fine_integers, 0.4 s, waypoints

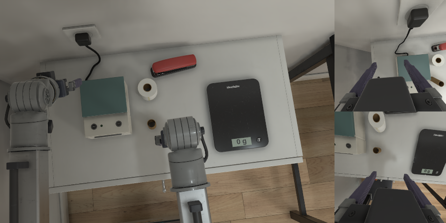R 637 -155 163, 0 0 -100, 0 -100 0, 80. L 822 132 176, 33 0 -94, 0 -100 -1, 80. Camera 597 -116 1025, 14 -3 -99, -12 -99 1
63688,-15534,16273,-31415,5,22,8000,82187,13241,17616,-30920,57,-5277,8000

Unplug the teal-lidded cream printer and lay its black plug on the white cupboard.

63685,-15531,16262,-31414,6,8,8000,86432,7545,24541,-28593,102,-13063,8000
